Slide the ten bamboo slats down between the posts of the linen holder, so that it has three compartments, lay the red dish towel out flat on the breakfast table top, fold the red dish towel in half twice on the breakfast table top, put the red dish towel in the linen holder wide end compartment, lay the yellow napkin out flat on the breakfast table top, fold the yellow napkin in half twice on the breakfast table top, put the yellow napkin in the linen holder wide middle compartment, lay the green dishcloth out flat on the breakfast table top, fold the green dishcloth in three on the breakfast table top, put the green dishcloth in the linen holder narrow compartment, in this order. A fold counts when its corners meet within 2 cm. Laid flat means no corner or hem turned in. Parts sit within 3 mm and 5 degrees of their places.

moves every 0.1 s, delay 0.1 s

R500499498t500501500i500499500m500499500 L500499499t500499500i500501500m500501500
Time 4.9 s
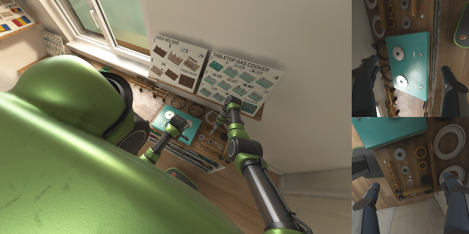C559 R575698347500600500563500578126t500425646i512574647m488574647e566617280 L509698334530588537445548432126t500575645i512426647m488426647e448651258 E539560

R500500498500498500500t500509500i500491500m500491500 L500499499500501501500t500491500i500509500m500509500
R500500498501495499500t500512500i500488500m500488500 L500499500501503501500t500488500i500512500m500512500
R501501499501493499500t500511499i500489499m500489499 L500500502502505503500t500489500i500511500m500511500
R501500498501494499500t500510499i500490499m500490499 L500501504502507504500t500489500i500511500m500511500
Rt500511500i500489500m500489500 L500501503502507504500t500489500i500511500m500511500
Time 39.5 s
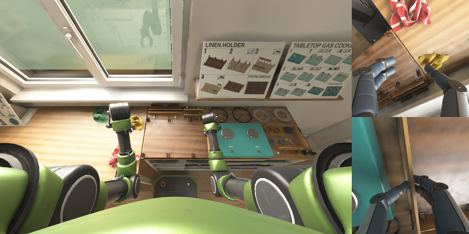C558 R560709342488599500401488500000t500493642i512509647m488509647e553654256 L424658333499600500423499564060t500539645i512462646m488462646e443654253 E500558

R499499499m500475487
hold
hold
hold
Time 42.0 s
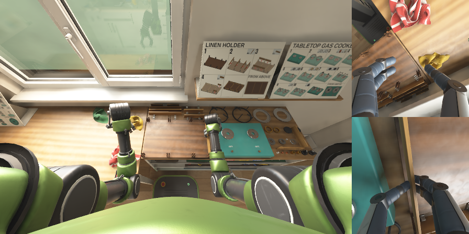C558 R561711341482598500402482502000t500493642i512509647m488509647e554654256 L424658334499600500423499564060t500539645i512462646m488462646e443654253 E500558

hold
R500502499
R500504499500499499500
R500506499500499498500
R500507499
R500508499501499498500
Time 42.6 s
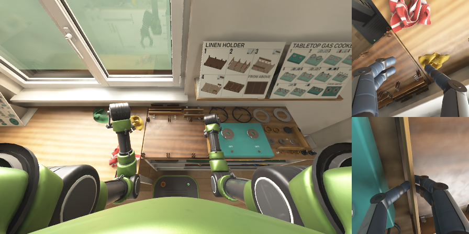C558 R561713341484599499401484501000t500493642i512509647m488509647e554654256 L424658334499600500423499564060t500539645i512462646m488462646e443654253 E500558

R500508500501499498500
R500508500501499497500
R499506499
R500504499
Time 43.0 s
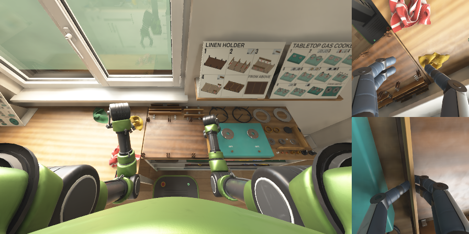C558 R561715342486599499401486500000t500493642i512509647m488509647e554654256 L424658334499600500423499564060t500539645i512462646m488462646e443654253 E500558

hold
R500501499
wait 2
Rt500512494i500487494m500486493
Rt500501500i500499500m500499500
Rt500499500i500501500m500501500
Rt500497500i500502500m500502500
Rt500496499i500503499m500503499
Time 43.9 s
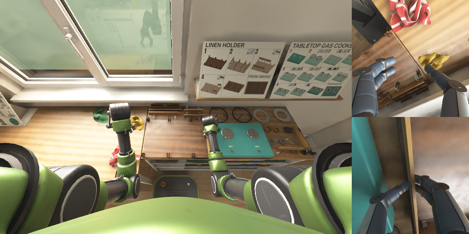C558 R561716342487599499401487500003t500491643i512511647m488511648e553654256 L424658334499600500423499564060t500539645i512462646m488462646e443654253 E500558

Rt500493501i500507499m500508499
Rt500491502m500506499
Rt500495502i500504500
Rm500501500
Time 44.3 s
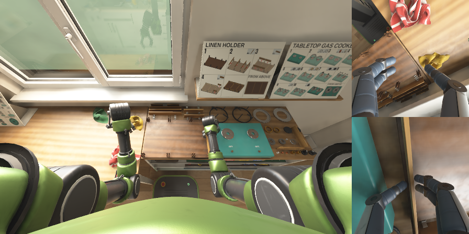C558 R561716342487599500401487500017t500483644i512517646m488517647e553654256 L424658334499600500423499564060t500539645i512462646m488462646e443654253 E500558

Rt500499501
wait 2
R500493499
R500485500
R500475500
R499469500500499500500
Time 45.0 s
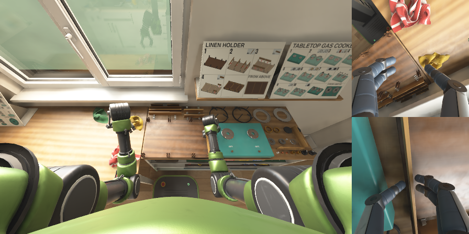C558 R561714342487599500401487500019t500481645i512518646m488518647e553654255 L424658334499600500423499564060t500539645i512462646m488462646e443654253 E500558

R496468504501494499500
R492471508502489497500
R489476513504484496500
R488480516505481495500
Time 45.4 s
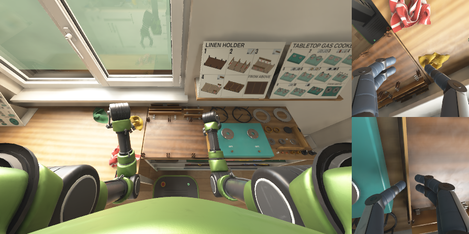C558 R560704343488599500401488493019t500481645i512518646m488518647e553654256 L424658334499600500423499564060t500539645i512462646m488462646e443654253 E500558

R487483518505479495500
R487484519505478495500
R487485519505478495500
R487485518506478495500
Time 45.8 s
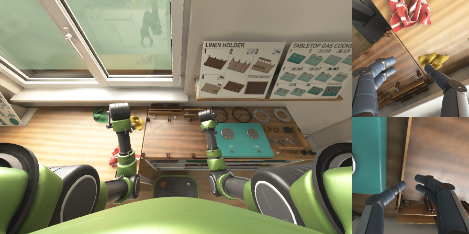C558 R556699349493600503405495470019t500481645i512518646m488518647e553654257 L424658334499600500423499564060t500539645i512462646m488462646e443654253 E500558

R488485518506478495500
R488485517506478495500
R488485517506478495500
R488486517506479495500
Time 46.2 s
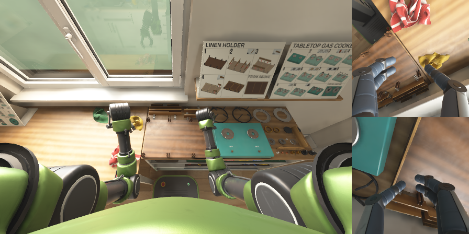C558 R552694355498600508414502448019t500481645i512518646m488518647e552654258 L424658334499600500423499564060t500539645i512462646m488462646e443654253 E500558

R489488515505482496500
R491491513504486497500
R494494508503491498500
hold
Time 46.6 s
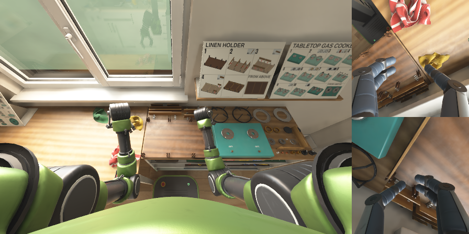C558 R549691360500599513426509433019t500481645i512518646m488518647e551654258 L424658334499600500423499564060t500539645i512462646m488462646e443654253 E500558

R500498501501498500500
hold
hold
hold
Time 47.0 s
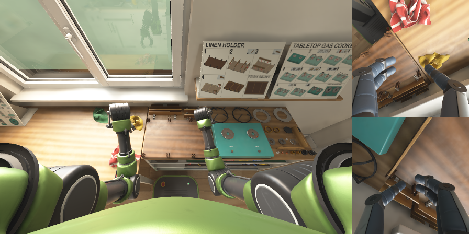C558 R548690361500599514428510431019t500481645i512518646m488518647e551654258 L424658334499600500423499564060t500539645i512462646m488462646e443654253 E500558

Lt500512500i500514501m500514501
Li500517499m500517499
Li500520497m500521496
Li500519495m500520494
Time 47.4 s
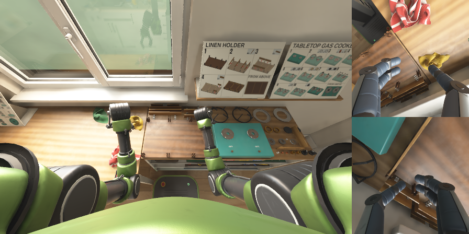C558 R548690361500599514428510431019t500481645i512518646m488518647e551654258 L424658334499600500423500564057t500549646i512475646m488475646e443654253 E500558

Li500517495m500519493
Li500516495m500518491
Li500514495m500518490
Li500511496m500517489
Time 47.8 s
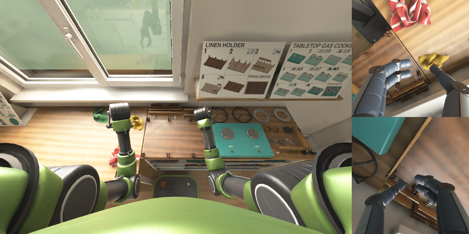C558 R548690361500599514428510431019t500481645i512518646m488518647e551654258 L424658334499600500423499564037t500550646i512495640m488498637e443654253 E500558

Lm500514489
Lm500509491
hold
hold
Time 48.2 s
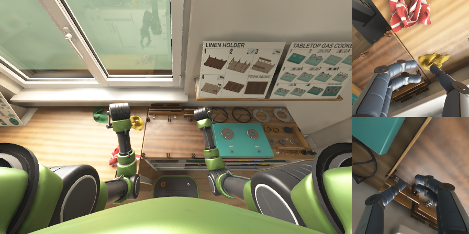C558 R548690361500599514428510431019t500481645i512518646m488518647e551654258 L424658334499600500423499564024t500550646i512504637m488514625e443654253 E500558

Lt500480500i500481509m500490510
Lt500475500m500485512
Lt500478500i500481507m500484512
Li500489502m500482510
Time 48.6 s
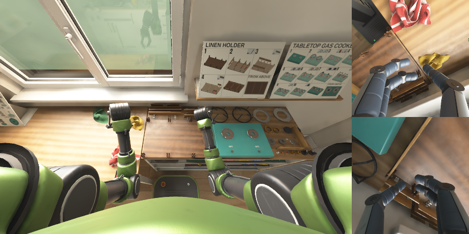C558 R548690361500599514428510431019t500481645i512518646m488518647e551654258 L424658334499600500423499564018t500531646i512488645m488504633e443654253 E500558

Li500494501m500483509
Lm500486507
Lm500490505
Lm500493504
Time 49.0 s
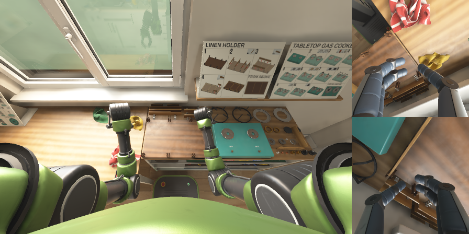C558 R548690361500599514428510431019t500481645i512518646m488518647e551654258 L424658334499600500423499564024t500524646i512481647m488486644e443654253 E500558

Lm500496502
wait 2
L503504505501503500500
L507509511502506501500
L512516522503510502500
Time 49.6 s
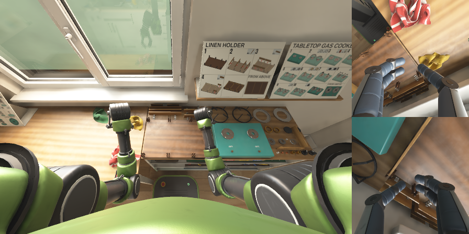C558 R548690361500599514428510431019t500481645i512518646m488518647e551654258 L425658334499600500424499565026t500524646i512481647m488480647e443654253 E500558

L516520530504514502500
L520524536504516502500
L522526538505517502500
L522526538505517503500
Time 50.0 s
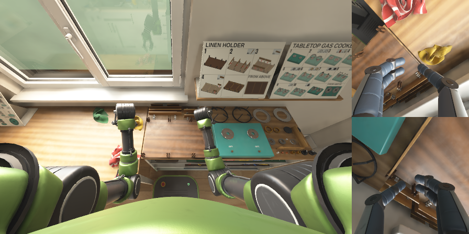C558 R548690361500599514428510431019t500481645i512518646m488518647e551654258 L429664342498600503433496574027t500524646i512481647m488480647e443654254 E500558

L521525538506518503500
L521524539506518502500
L521524540506518502500
L522524539506518502500
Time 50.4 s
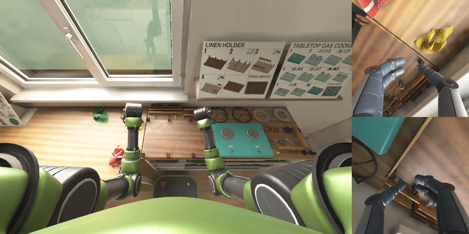C558 R548690361500599514428510431019t500481645i512518646m488518647e551654258 L435673355496600509448490585027t500524646i512481647m488480647e444654256 E500558

L521525538506518503500
L521526538506518502500
L519525538505517502500
L516522534505515502500
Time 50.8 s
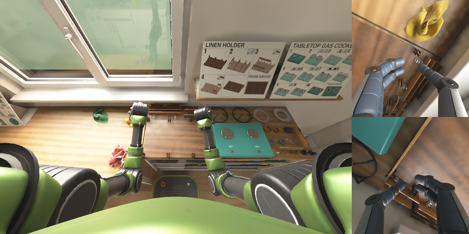C558 R548690361500599514428510431019t500481645i512518646m488518647e551654258 L442681368495599515466484593027t500524646i512481647m488480647e445653260 E500558

L513517527504512502500
L508510516503508501500
hold
L501501502
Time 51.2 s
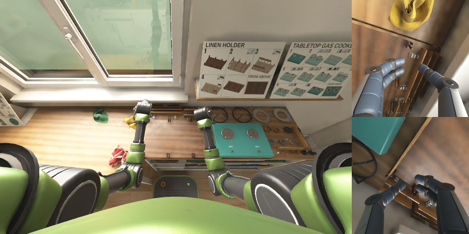C558 R548690361500599514428510431019t500481645i512518646m488518647e551654258 L446687377496598519480480596027t500524646i512481647m488480647e445652265 E500558

hold
hold
hold
L505501502501501500500
L511504505501502500500
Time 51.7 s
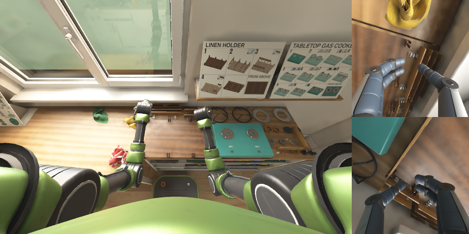C558 R548690361500599514428510431019t500481645i512518646m488518647e551654258 L447687378496598520481479596027t500524646i512481647m488480647e445652265 E500558

L520509509501504500500
L527513512502505500500
L531515514502506500500
L533516515503506500500
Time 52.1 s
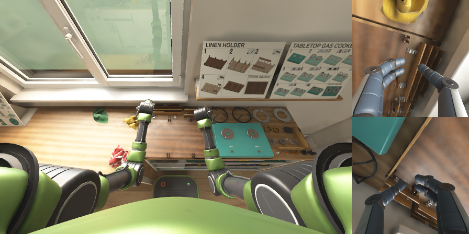C558 R548690361500599514428510431019t500481645i512518646m488518647e551654258 L451690381497598521484478596027t500524646i512481647m488480647e446652267 E500558

L532515515503506500500
L532516514503507500500
L531516514502507500500
L532516514502507500500
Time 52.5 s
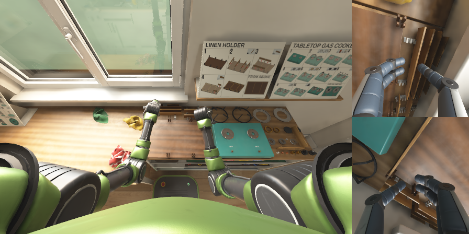C558 R548690361500599514428510431019t500481645i512518646m488518647e551654258 L462695386498597524491476597027t500524646i512481647m488480647e448651270 E500558

L530518514502506500500
L528520513503506500500
L520521509
L512519505
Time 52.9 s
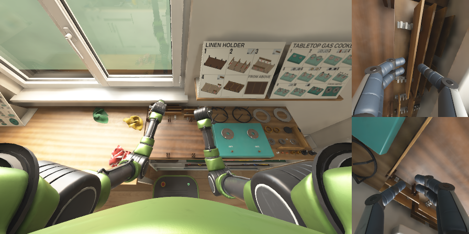C558 R548690361500599514428510431019t500481645i512518646m488518647e551654258 L471701391499597526498474597027t500524646i512481647m488480647e451649275 E500558

L505513502
hold
L500503499
hold
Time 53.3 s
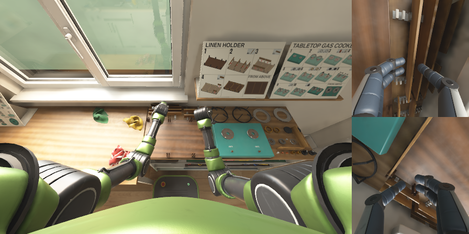C558 R548690361500599514428510431019t500481645i512518646m488518647e551654258 L474706392500596527500473596027t500524646i512481647m488480647e452648277 E500558

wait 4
L499499499
hold
hold
hold
L500501500
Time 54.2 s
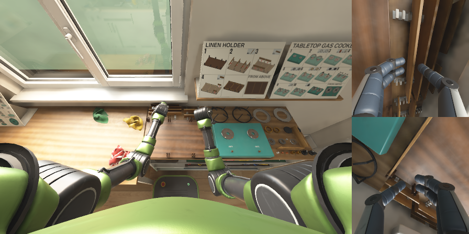C558 R548690361500599514428510431019t500481645i512518646m488518647e551654258 L474706392500596527500473596027t500524646i512481647m488480647e452648277 E500558

L500504502
L500508502
L500511501
L500513500
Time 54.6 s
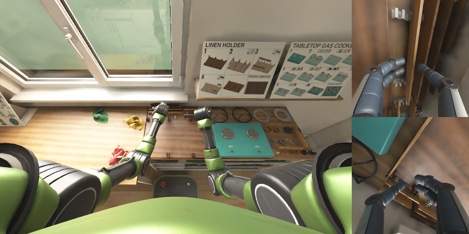C558 R548690361500599514428510431019t500481645i512518646m488518647e551654258 L474708393500596527500473596027t500524646i512481647m488480647e452648277 E500558

L500514500500500500500
L500512500
L500509500
L500505499
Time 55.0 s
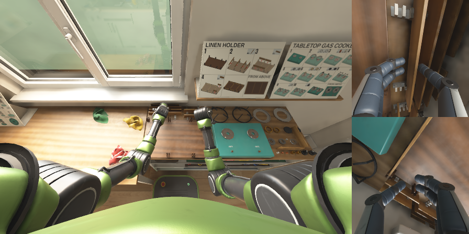C558 R548690361500599514428510431019t500481645i512518646m488518647e551654258 L474712393500596527500473596027t500524646i512481647m488480647e452648278 E500558

hold
hold
L499500499
hold
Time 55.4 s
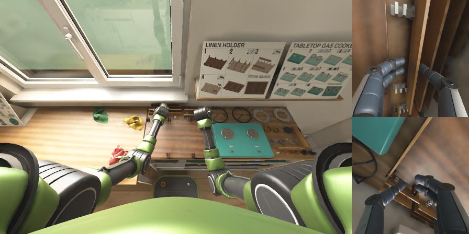C558 R548690361500599514428510431019t500481645i512518646m488518647e551654258 L474713393500596527500473596027t500524646i512481647m488480647e452648279 E500558

hold
Lt500485500i500517495m500516496
Li500519493m500519493
Li500519492m500519492
Lt500491498i500511494m500512494
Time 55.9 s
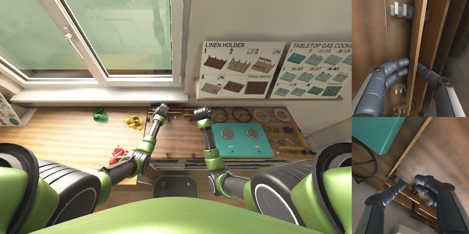C558 R548690361500599514428510431019t500481645i512518646m488518647e551654258 L474713393500596527500473596006t500515647i512493643m488492643e452648279 E500558

Lt500487496i500514492m500515492
Lt500482494i500517490m500517490
Lt500477491i500517489m500517489
Lt500473487i500517488m500517488
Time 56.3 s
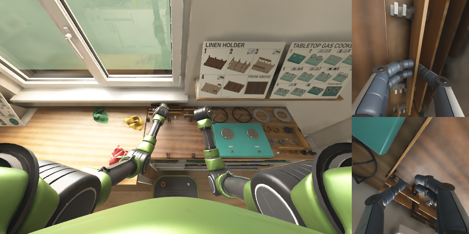C558 R548690361500599514428510431019t500481645i512518646m488518647e551654258 L474714393500596527500473596000t500516648i512500640m488499640e452648279 E500558

Lt500472486
hold
hold
R505498497500499500500 L500497499
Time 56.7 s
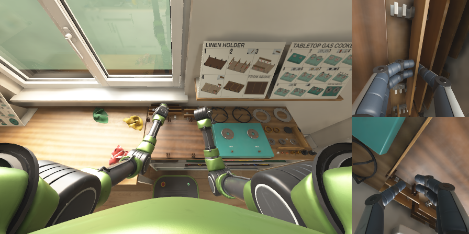C558 R548690361500599514428510431019t500481645i512518646m488518647e551654258 L474714393500596527500473596000t500515648i512500640m488500640e452648279 E500558

R512496495500497499500 L500495499
R521493492500495499500 L500492498
R529491491500494499500 L501489498
R534491489500493499500 L501486498
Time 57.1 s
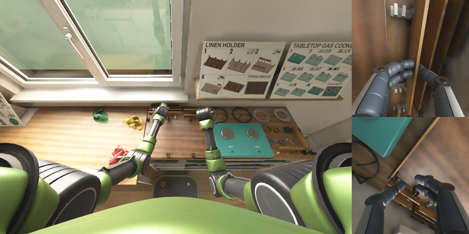C558 R552689360500599514430510429019t500481645i512518646m488518647e552654256 L474712393500596527500473596000t500515648i512500640m488500640e452648278 E500558

R536490489500492499500 L501483499
R536490488500492499500 L500479499
R536490488500492499500 L499476498
R536490488500492498500 L499475497
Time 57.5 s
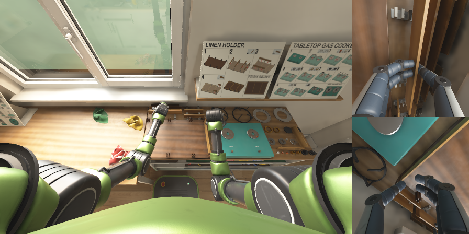C558 R563686357500599513437510423019t500481645i512518646m488518647e553654252 L474707393500596527500473596000t500515648i512500640m488500640e452648278 E500558

R537492487500492498500 L499475495
R537492488500492498500 L499477493
R536492488501492499500 L500479491
R531493490501494499500 L500483490
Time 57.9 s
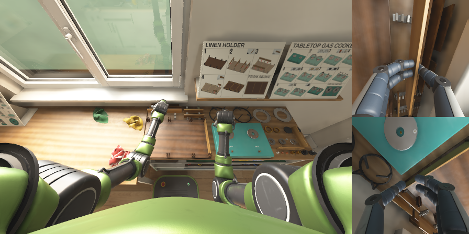C558 R575684353500599513444511418019t500481645i512518646m488518647e554654249 L474700392500596527500473596000t500515648i512500640m488500640e452649276 E500558

R525494491500495499500 L500487490
R516495495500497499500 L500492492
hold
hold
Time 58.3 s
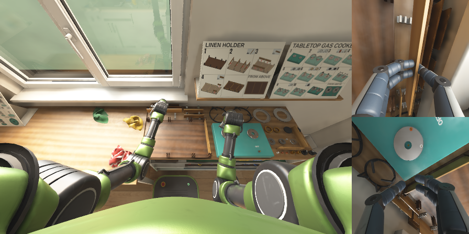C558 R583682351500599514449512415019t500481645i512518646m488518647e554654248 L474696389500596527500473596000t500515648i512500640m488500640e451650274 E500558

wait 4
R499500498
hold
hold
hold
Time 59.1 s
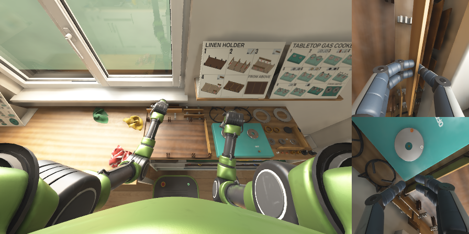C558 R583682351500599514449512415019t500481645i512518646m488518647e554654248 L474696389500596527500473596000t500515648i512500640m488500640e451650273 E500558

hold
R499500499
Re500494499 Le500494502
Re499489498 Le500489502
Re499483496 Le500483502
Re499480496 L499500499e500479502
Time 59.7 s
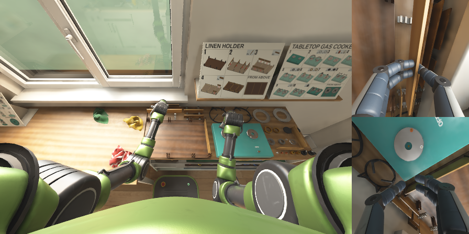C558 R583684351500599513449512415019t500481645i512518646m488518647e554655247 L474698389500596527500473596000t500515648i512500640m488500640e451650273 E500558

Re499477495 Le500476502
Re499475495 Le501473503
Re499473495 Le501472504
Re499473496 Le501471504
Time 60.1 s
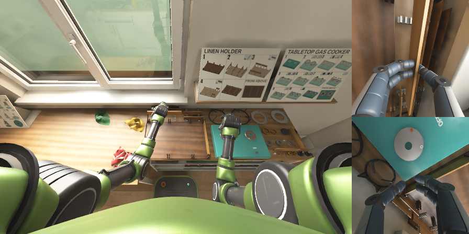C558 R583690351500599513449512415019t500481645i512518646m488518647e554654246 L474704389500596527500473596000t500515648i512500640m488500640e451650273 E500558

Re499474497 L500499499e501472505
Re499476498 Le501474505
Re500479498 Le501477505
Re500483499 L500498499e501481504
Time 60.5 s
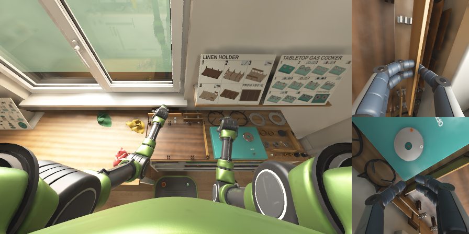C558 R583700351500599513449512415019t500481645i512518646m488518647e553655245 L474713389500596527500473596000t500515648i512500639m488500640e451650275 E500558

R500498499 Le501486504
hold
hold
hold
